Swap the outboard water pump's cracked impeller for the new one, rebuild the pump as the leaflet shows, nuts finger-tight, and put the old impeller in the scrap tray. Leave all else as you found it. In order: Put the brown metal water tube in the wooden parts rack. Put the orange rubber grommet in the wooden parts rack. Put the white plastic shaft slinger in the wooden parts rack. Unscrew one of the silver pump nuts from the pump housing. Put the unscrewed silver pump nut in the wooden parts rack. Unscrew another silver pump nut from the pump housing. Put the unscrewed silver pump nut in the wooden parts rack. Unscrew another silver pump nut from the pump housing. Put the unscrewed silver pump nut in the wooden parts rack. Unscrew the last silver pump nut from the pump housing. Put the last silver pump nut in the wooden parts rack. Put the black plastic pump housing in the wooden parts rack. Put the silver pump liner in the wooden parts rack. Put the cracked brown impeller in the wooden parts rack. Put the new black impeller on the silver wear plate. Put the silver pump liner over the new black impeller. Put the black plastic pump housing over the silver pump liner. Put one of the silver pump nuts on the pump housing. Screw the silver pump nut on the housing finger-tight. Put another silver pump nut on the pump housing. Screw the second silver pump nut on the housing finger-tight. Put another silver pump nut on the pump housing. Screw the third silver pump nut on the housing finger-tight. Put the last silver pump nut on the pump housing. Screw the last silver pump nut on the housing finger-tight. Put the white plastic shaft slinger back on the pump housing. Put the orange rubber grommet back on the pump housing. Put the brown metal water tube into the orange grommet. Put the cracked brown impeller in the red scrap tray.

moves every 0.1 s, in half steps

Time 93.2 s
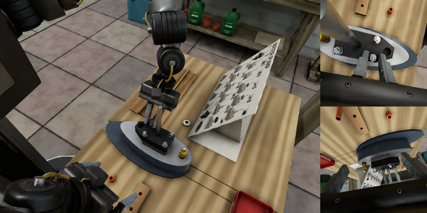C551 R478621292535581547420500559110e433558201 L497633340478590462413500549022e491549423

hold
hold
L500500500500498500478
hold
hold
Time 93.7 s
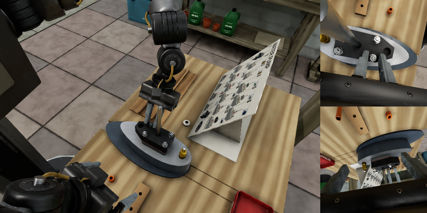C551 R478621292535581547420500559110e433558201 L497633341478590462413500549016e491549423

hold
L498500500500498500500
L500500500500484500500
L500500500500468500500
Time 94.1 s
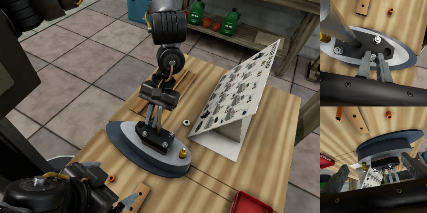C551 R478621292535581547420500559110e433558201 L497633340480590461411500545014e491549424

L500498498500460500500
L500498498500458500500
L500498498500458500500e492498515
L500498498500458500500
